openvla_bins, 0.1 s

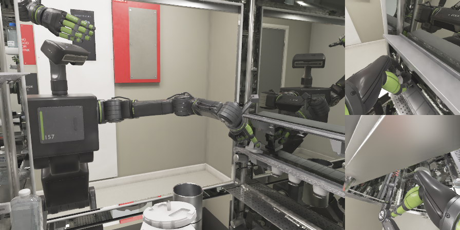R -269 -277 802, 85 24 47, 39 32 -86, 96, tips 15 -12 123, 21 106 124, 4 106 125, -13 107 122, -28 104 102. L 319 108 975, 66 73 21, 11 18 -98, 21, tips 15 -22 124, 15 -72 125, 6 -44 67, -10 -40 60, -21 -39 54. Camera 1359, 0 -99 -17

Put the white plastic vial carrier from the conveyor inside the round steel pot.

128 128 128 128 128 128 255 128 128 128 128 128 128 128 128 128 128 128 128 128 128 128 122 127 125 131 140 128 17 128 128 128 128 128 128 128 128 128 128 128 128 128 128 128
